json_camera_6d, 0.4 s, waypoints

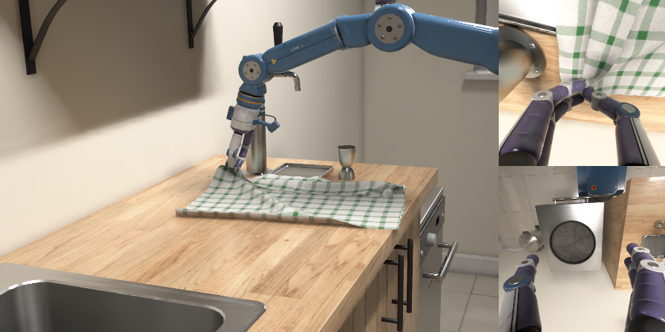R 378 -361 1929, 4 97 23, -40 23 -89, 126, tips 0 -75 146, 12 74 147, -12 74 147. L -38 -6 1656, -24 92 32, -26 26 -93, 0, tips 0 9 142, 12 -3 144, -12 -3 145. Camera 1340, -4 -97 -23
{"right": {"position": [0.378, -0.361, 1.929], "rotation": [0.914, 0.060, -0.402, -0.405, 0.228, -0.885], "gripper": 0.126, "thumb": [0.000, -0.075, 0.146], "index": [0.012, 0.074, 0.147], "middle": [-0.012, 0.074, 0.147]}, "left": {"position": [-0.038, -0.006, 1.656], "rotation": [0.935, 0.308, -0.173, -0.257, 0.259, -0.931], "gripper": 0.000, "thumb": [0.000, 0.009, 0.142], "index": [0.012, -0.003, 0.144], "middle": [-0.012, -0.003, 0.145]}}

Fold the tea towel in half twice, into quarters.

{"right": {"position": [0.378, -0.361, 1.930], "rotation": [0.913, 0.060, -0.402, -0.405, 0.228, -0.885], "gripper": 0.126, "thumb": [0.000, -0.075, 0.146], "index": [0.012, 0.074, 0.147], "middle": [-0.012, 0.074, 0.147]}, "left": {"position": [-0.039, -0.001, 1.671], "rotation": [0.947, 0.311, -0.083, -0.181, 0.301, -0.936], "gripper": 0.000, "thumb": [0.000, -0.006, 0.134], "index": [0.012, 0.008, 0.139], "middle": [-0.012, 0.010, 0.138]}}
